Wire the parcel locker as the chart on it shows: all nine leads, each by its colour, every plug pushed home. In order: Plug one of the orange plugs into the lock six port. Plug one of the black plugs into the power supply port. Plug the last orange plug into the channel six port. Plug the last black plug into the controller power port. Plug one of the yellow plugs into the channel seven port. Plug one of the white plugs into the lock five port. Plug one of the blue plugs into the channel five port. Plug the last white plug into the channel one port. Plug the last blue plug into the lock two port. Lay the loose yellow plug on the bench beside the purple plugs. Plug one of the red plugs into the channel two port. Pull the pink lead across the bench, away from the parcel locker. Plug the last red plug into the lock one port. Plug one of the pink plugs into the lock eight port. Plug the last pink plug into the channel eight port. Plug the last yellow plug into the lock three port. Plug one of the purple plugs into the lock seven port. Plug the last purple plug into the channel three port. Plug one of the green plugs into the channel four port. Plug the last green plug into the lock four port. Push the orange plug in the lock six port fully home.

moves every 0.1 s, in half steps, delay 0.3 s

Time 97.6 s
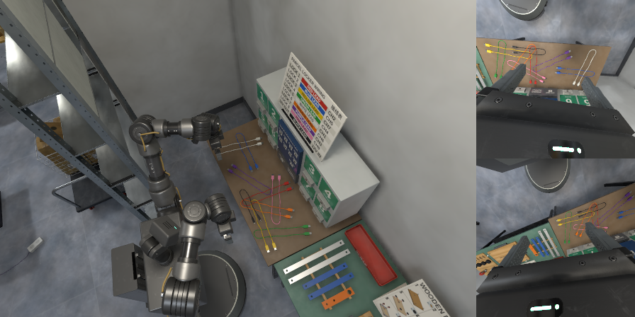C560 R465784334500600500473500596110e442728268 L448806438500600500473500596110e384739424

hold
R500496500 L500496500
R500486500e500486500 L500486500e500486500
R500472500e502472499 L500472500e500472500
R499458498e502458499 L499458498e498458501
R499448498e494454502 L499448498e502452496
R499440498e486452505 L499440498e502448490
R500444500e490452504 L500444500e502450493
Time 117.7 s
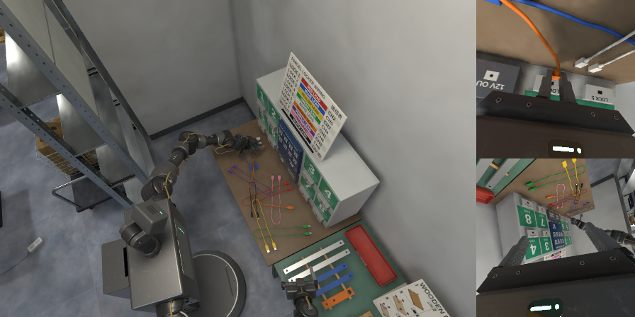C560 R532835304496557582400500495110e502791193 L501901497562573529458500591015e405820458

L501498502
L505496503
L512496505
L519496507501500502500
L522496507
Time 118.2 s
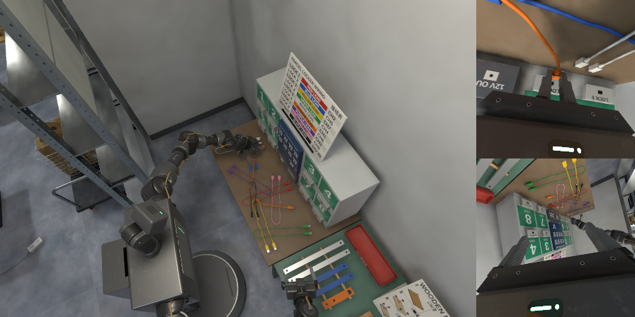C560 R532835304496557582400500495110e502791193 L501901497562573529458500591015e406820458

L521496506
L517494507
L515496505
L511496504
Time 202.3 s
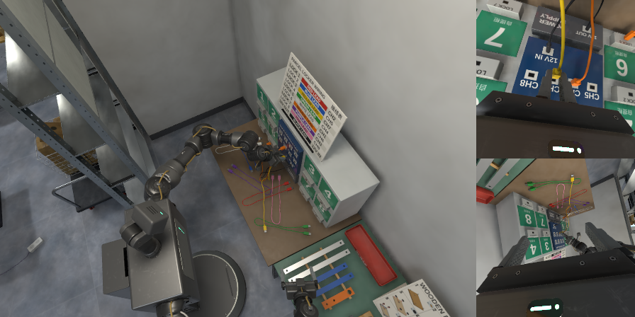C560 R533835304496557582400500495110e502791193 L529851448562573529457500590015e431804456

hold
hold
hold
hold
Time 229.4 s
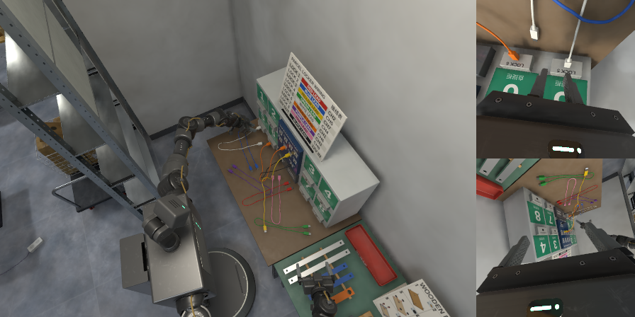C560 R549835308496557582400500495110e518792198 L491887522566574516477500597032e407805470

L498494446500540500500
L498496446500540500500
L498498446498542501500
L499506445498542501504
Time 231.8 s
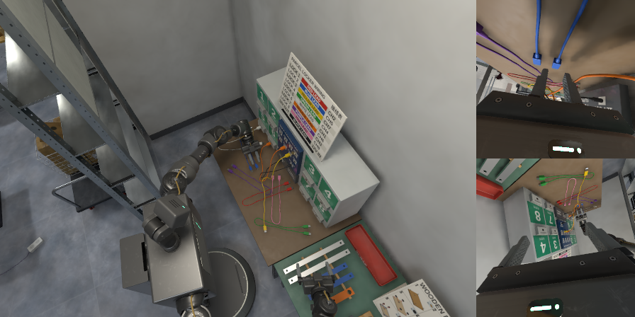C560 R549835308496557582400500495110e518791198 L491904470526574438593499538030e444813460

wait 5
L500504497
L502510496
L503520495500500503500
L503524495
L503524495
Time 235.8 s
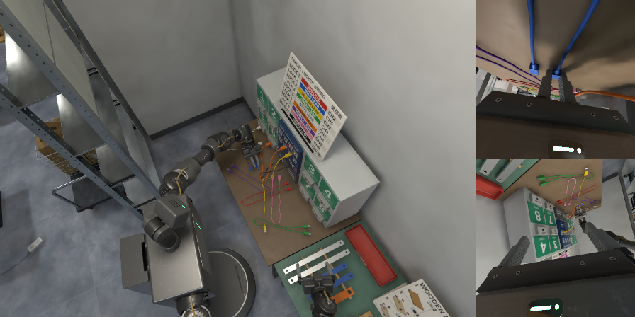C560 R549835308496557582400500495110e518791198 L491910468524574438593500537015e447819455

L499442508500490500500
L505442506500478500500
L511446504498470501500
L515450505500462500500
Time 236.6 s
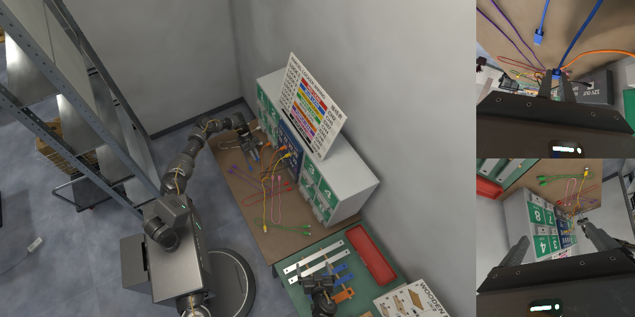C560 R549835308496557582400500495110e518792198 L493892471537575445582501557015e430803468

L518454505499458498500
L515454505502458499500
L515454505502460499500
L514452507500460500500
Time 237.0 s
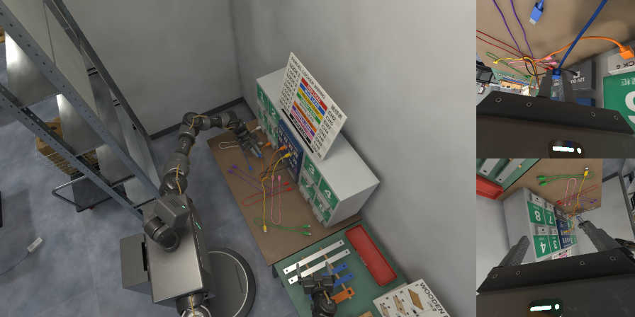C560 R549835308496557582400500495110e518792198 L496884472549575456567500574015e414799471

L515452505499460498500
L517454504499460498500
L520458498500460497500
L524462497502460499500
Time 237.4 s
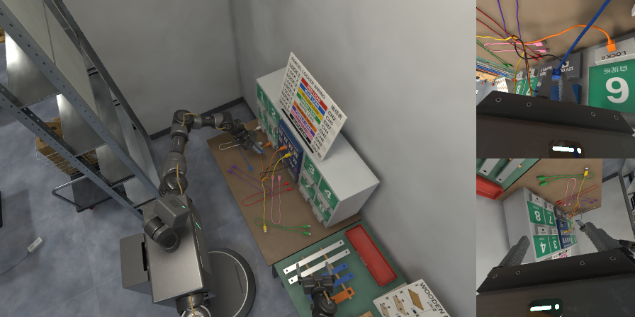C560 R549835308496557582400500495110e518791198 L499874473561575473541500591015e404794472

L526464493502460499500
L527464492502460499500
L526464490502460499500
L525464489502460499500e521494503
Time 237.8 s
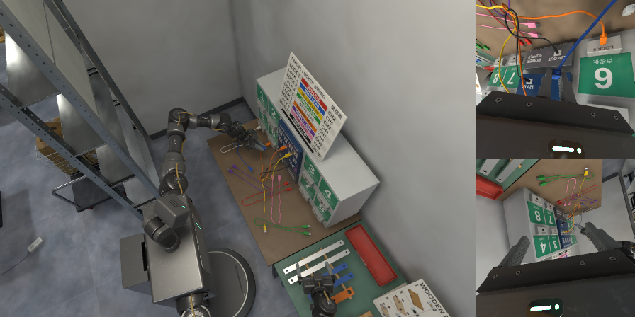C560 R549835308496557582400500495110e518791198 L504866473566574491515499599015e399791472

L523466490500460500500
L522466492500464497500
L520472493500470500500
L519476494502474499500
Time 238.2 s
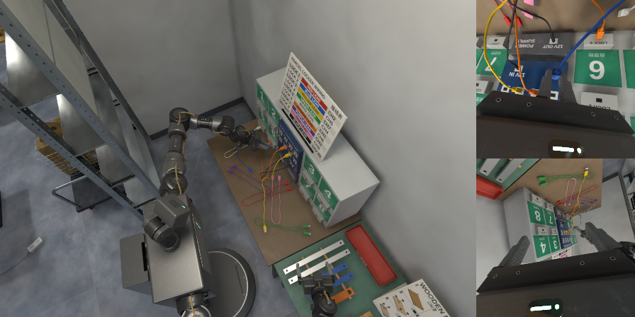C560 R549835308496557582400500495110e518792198 L508859471567574510487498599015e401790472

L517480493500478500500
L512484495500482500500
L510488496500486500500
L507492499502490499500
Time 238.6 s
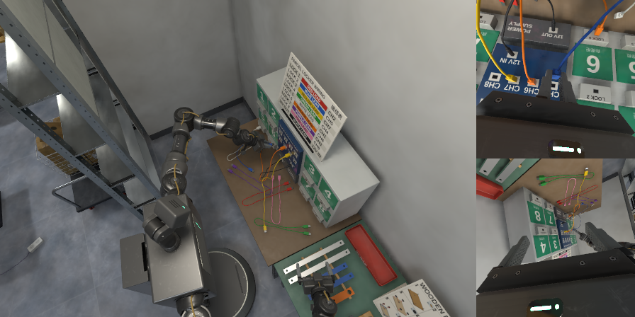C560 R549835308496557582400500495110e518792198 L512853470564573523468498595015e408791473

L504496499500494500500
L500500500500496500500
hold
hold
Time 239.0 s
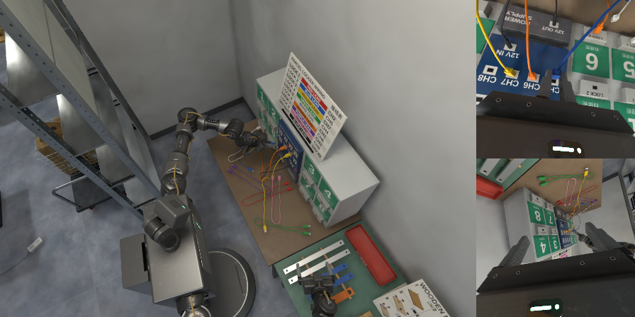C560 R549835308496557582400500495110e518792198 L514851470563573528460499592015e412791472

hold
hold
hold
hold
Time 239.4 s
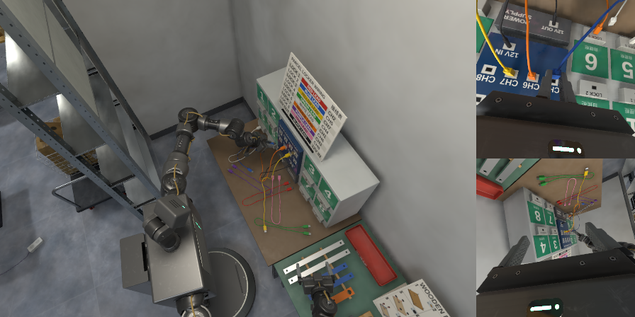C560 R549835308496557582400500495110e518792198 L514851470562573530458499591015e413791472

hold
hold
hold
hold
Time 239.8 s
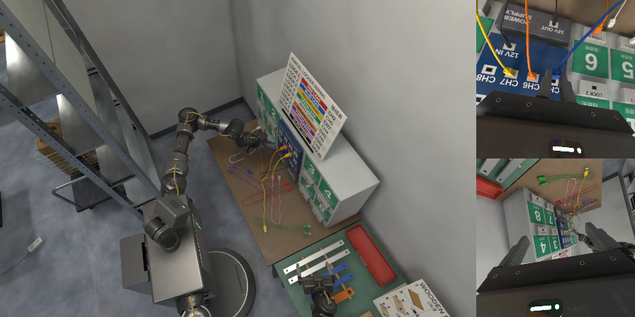C560 R549835308496557582400500495110e518792198 L514851470562573530458499591015e413791472

hold
L503498500
L505498503
L511498506
L515500511
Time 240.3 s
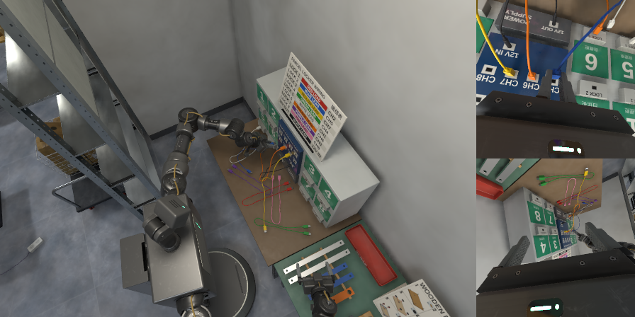C560 R549835308496557582400500495110e518792198 L514851470562573530458499591015e413791472

L518498511501500502500
L519498510
L518498508
L514500507500498500500
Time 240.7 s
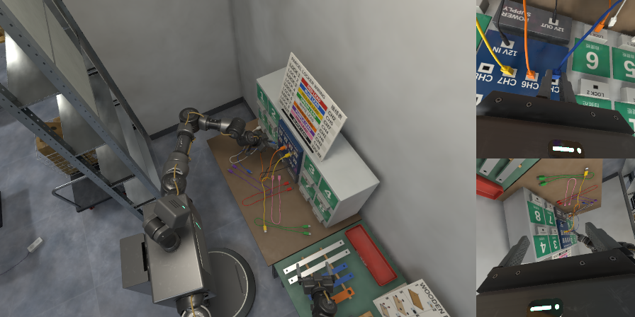C560 R549835308496557582400500495110e518792198 L516851471562573530458499591015e414792472

L510500505
L505500503
L503498503
hold
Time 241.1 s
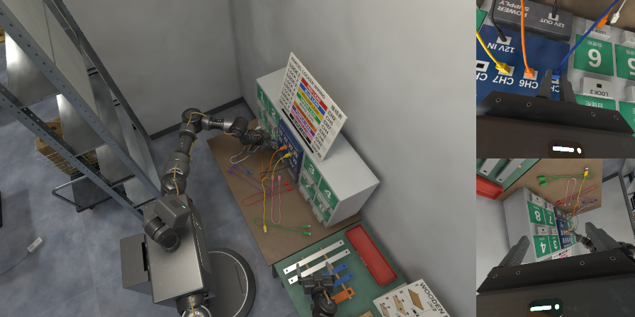C560 R549835308496557582400500495110e518792198 L519851473562573530458498591015e418792472

hold
hold
hold
hold
hold
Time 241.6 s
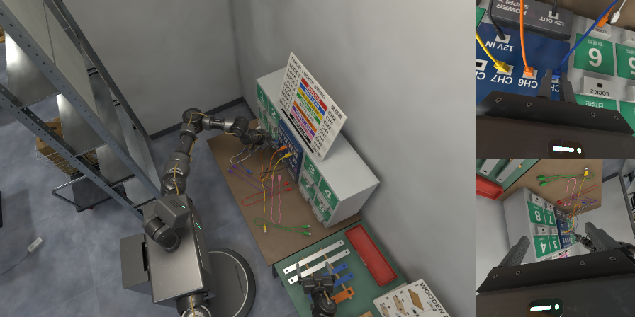C560 R549835308496557582400500495110e518792198 L520851473561573530458498591015e418792472

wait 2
L502500499
L503502500499502498500
L506502500
L505500503
L507498502
L508498503
L508498503
L508500503
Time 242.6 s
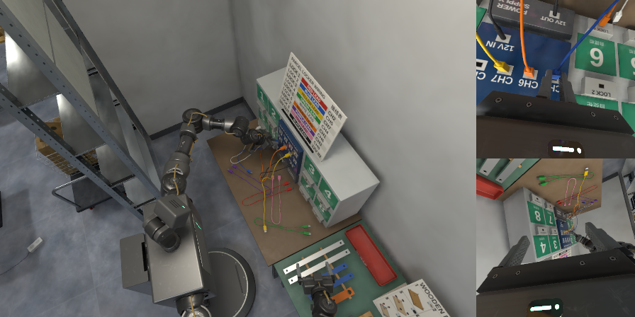C560 R549835308496557582400500495110e518792198 L521851473562573529459499591015e418793472

L510500502
L511500504
L511500504502500499500
L511500504
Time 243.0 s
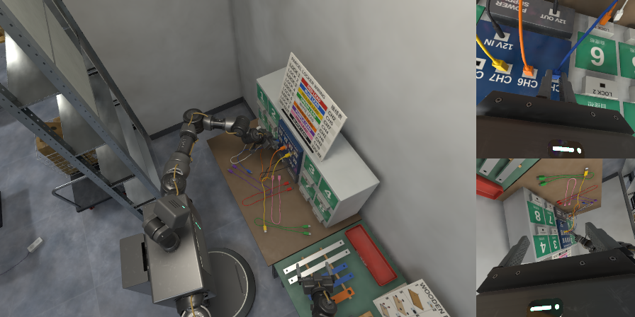C560 R549835308496557582400500495110e519792198 L522851474562573529459499591015e419793472

L512500505
L514500504
L515500505
L517500507
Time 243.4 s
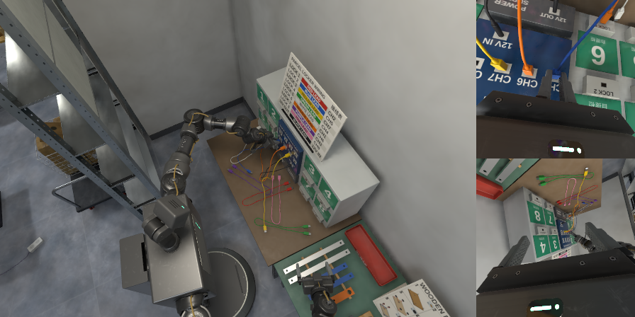C560 R549835308496557582400500495110e519792198 L523851474562573530459498591015e420793471

L519500507
L518500505
hold
hold
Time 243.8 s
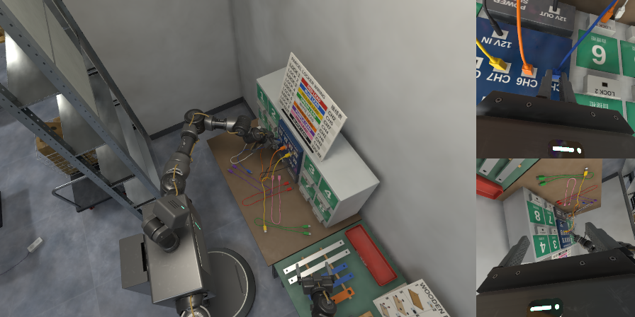C560 R549835308496557582400500495110e519792198 L524851475562573530459498591015e421793471

hold
hold
hold
hold
hold
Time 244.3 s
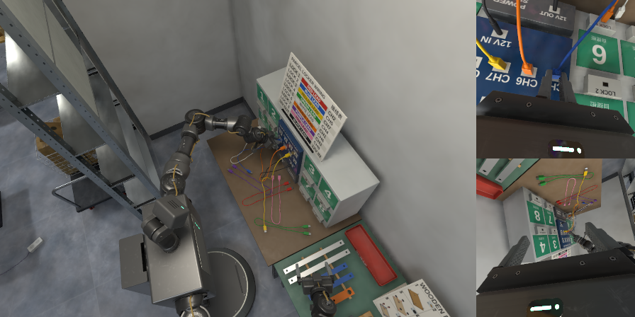C560 R549834308496557582400500495110e519792198 L524851475561573530458498591015e422793471

hold
L514500504
L510500502
L506502500
L502502499
L499500496
L496500495
hold
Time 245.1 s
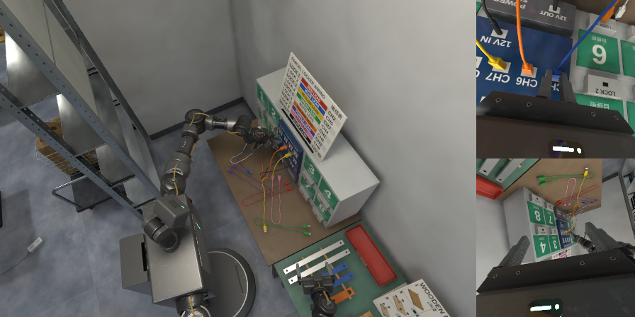C560 R549835308496557582400500495110e518792198 L524851475561573530458498591015e422793471

hold
hold
hold
hold
hold
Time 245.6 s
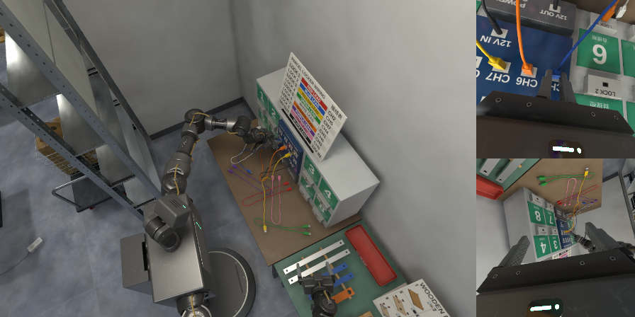C560 R549835308496557582400500495110e518792198 L524851475562572530458498591015e421793471

hold
hold
L495500494500500500515
L495500494500500500513
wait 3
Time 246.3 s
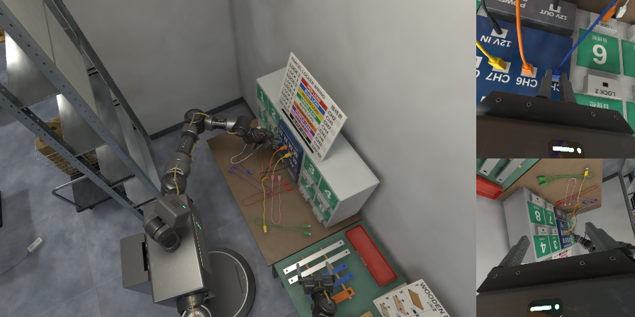C560 R549835308496557582400500495110e518792198 L524851475562572530458498591015e421793471

hold
hold
L496492498
L492484497
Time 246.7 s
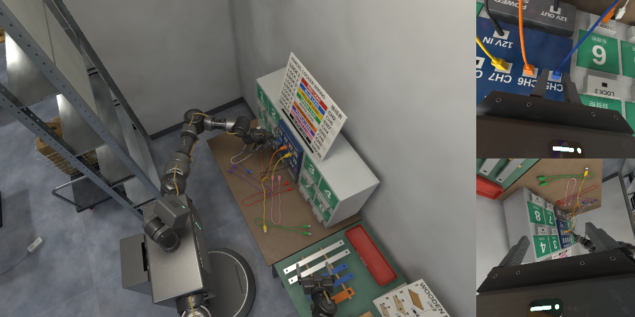C560 R549835308496557582400500495110e518792198 L523851474562572530458498591028e420793471

L486472493
L482464492
L475458498
L465462509498498501503
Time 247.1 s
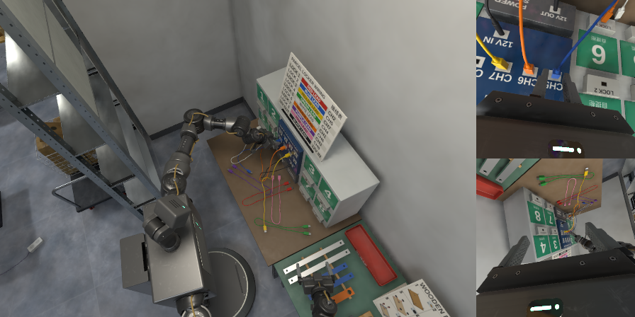C560 R549835308496557582400500495110e518792198 L523850474562572530458498591028e420793472

L458482531498496501500
L454506554497494503500
L451526572497494503500
L451532578497494503494
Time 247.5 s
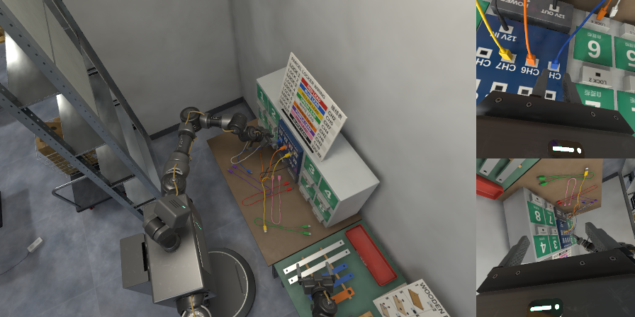C560 R549835308496557582400500495110e518792198 L518843474562572530458498591028e416790472

L449534579498492501500
L454536575498492501500
L464548566498490501500
L479564555500488500500
